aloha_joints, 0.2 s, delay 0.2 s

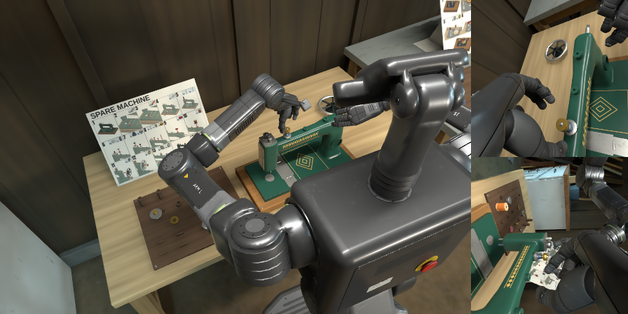R joints 7 62 -7 121 -74 53 85, 400 -213 280, 66 32 -68, -27 94 19, 10, tips 15 29 124, 15 64 125, 6 43 75, -10 40 66, -22 39 59. L joints 71 16 -68 96 59 -72 22, 469 -71 277, 0 0 -100, -61 79 0, 55, tips 15 -13 125, 24 -84 125, 6 -83 125, -10 -40 66, -21 -39 59. Torso joints 377. Base. Camera -245 318 1036, 64 -18 -75, -36 -93 -8
[1.238, 0.281, -1.195, 1.673, 1.031, -1.265, 0.376, 0.58, 0.015, -0.013, 0.125, 0.024, -0.084, 0.125, 0.006, -0.083, 0.125, -0.010, -0.040, 0.066, -0.021, -0.039, 0.059, 0.127, 1.082, -0.122, 2.120, -1.290, 0.918, 1.479, 0.10, 0.015, 0.029, 0.124, 0.015, 0.064, 0.125, 0.006, 0.043, 0.075, -0.010, 0.040, 0.066, -0.022, 0.039, 0.059, 0.377, 0.000, 0.000, 0.000]

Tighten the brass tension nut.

[1.238, 0.281, -1.195, 1.673, 1.031, -1.265, 0.376, 0.30, 0.015, -0.026, 0.124, 0.024, -0.070, 0.125, 0.006, -0.070, 0.125, -0.010, -0.040, 0.066, -0.021, -0.040, 0.058, 0.127, 1.082, -0.122, 2.120, -1.290, 0.919, 1.479, 0.10, 0.015, 0.030, 0.124, 0.015, 0.065, 0.126, 0.006, 0.043, 0.075, -0.010, 0.040, 0.065, -0.022, 0.039, 0.059, 0.377, 0.000, 0.000, 0.000]
